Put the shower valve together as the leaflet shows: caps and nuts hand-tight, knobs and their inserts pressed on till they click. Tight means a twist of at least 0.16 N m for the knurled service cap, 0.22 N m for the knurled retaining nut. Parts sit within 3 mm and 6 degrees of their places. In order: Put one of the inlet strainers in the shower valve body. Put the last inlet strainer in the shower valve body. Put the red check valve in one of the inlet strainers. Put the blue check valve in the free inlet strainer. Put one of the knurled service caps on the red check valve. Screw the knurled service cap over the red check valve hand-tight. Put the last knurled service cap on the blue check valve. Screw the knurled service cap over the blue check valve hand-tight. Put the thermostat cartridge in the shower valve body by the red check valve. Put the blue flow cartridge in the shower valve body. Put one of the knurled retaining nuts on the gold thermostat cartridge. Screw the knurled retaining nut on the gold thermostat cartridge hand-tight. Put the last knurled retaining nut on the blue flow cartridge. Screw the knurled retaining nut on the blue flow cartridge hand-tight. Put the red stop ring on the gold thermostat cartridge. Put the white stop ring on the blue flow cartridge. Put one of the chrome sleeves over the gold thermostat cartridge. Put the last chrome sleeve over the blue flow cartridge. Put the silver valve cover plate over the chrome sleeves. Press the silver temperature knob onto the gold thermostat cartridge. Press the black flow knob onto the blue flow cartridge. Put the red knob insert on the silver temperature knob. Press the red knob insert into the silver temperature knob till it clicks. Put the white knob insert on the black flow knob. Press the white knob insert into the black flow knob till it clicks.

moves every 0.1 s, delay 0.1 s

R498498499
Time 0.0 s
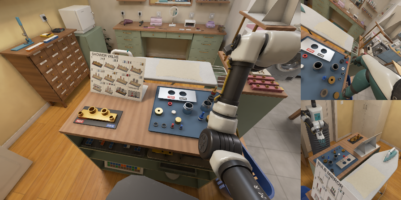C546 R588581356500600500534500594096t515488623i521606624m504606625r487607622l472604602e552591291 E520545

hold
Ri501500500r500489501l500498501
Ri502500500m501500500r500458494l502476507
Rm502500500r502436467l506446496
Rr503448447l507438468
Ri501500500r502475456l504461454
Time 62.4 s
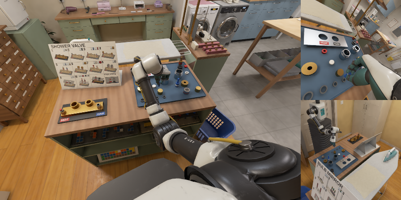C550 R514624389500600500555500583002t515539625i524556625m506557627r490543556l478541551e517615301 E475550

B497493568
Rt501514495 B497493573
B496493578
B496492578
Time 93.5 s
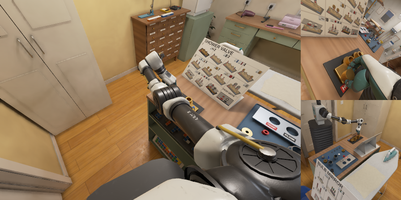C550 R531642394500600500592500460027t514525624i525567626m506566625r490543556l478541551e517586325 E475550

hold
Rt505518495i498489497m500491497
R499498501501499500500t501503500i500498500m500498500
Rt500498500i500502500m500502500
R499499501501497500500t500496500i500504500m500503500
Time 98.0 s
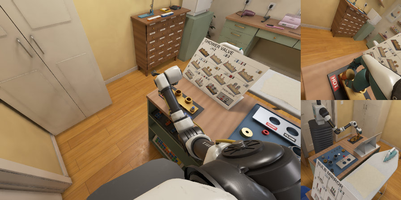C550 R531642394499600500543500590027t514525624i524567626m506567625r490541557l479541552e536620299 E475550

R498498500499561499500
R498498500499560499500
R498498500500558499500
R498498500500553499500
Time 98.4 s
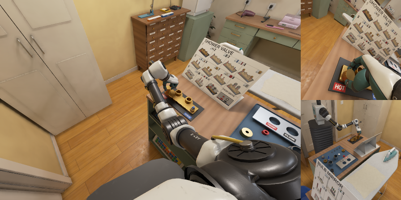C550 R531642394499600500595501532027t514525624i524567626m505566625r490542556l478542551e523608311 E475550

R498498500500544500500
R498498500500536500500
R498498500500532500500
R499498500500523500500t507530490r500501500
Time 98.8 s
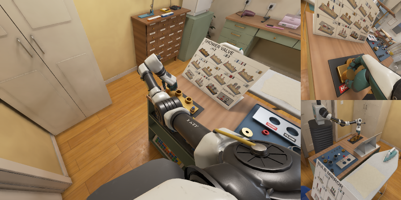C550 R531642394500600501597500475027t513525624i524567626m505567625r490542556l478542551e517591322 E475550

R499498500500511500500
hold
hold
Rt507527491i498485495m500487495
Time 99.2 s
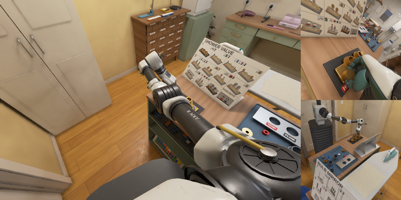C550 R531642394501600500592499460027t513525624i524567626m505567625r490543556l478542551e517586325 E475550

R499498500t503512497i499493498m500494498
R499498500500499501500t500499500i500501500m500501500
R499498500500496501500t500497500i500502500m500503500
R499498500501486500500t500496500i500504500m500504500
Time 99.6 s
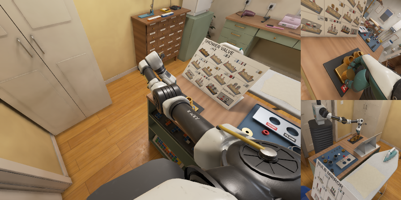C550 R531642394500600500592500461030t513524624i524569626m505568626r490543556l478542551e517587324 E475550

R499498499501474500500t501491500i500509500m500510500r500499502l500499501
R499498497500467500500t501493500m501510500r500500504l501498505
R499497497500460500500t501496500i500505500m501506500r500499504l500499504
R499498497500453499500m501500500r500498506l500499503
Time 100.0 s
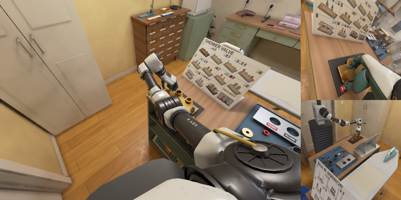C550 R531642394499600500600501495047t514516624i524578626m506579626r490542559l479540554e520603314 E475550

R500499498500446499500i500499500r500498505l500500502
R500499498500443500500t501501500r500499504
R500498499501441500500l500500502
R500498499501441500500r500500502
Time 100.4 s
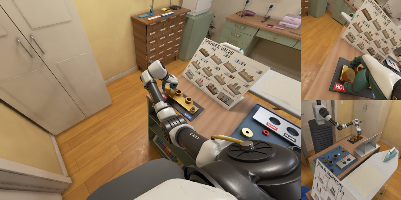C550 R531642394500600500577500563046t515516624i524577626m506577626r490540564l478540556e531617301 E475550

R500498499501441500500l500500502
R500498499500441500500
R499498499500440500500
R499498499500440501500l501500501
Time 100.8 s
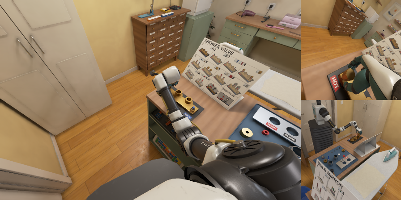C550 R531642394501600500498500600045t515517624i524577626m506577626r490540566l478540558e550620297 E475550

R499498498500441501500
R500497499500442501500
R500497499499444501500l500499501
R500497500499445501500
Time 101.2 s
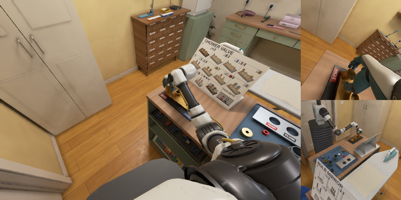C550 R531642394502600501435501576045t515517624i524577626m506577626r490540566l479540559e564612303 E475550

R500497500499447501500
R499497500499449501500
R499497499499451501500t500502500i500496499m500497499
R498497498500464501500t500512500i500487499m500487499
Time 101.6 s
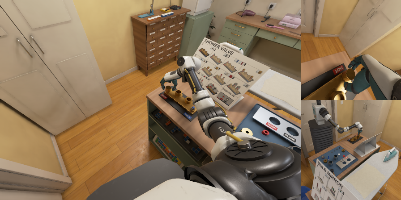C550 R531642394501600500401501515045t515517624i524577626m506577626r490540566l479539560e557601317 E475550

R499496498500482501500i500487500m500488500
R500497498500494500500t500511500i500490500m500489500
Rt500502500i499499500m500500499
R500498498500499500500t501514496i498494497m500495497r500500498l500501498
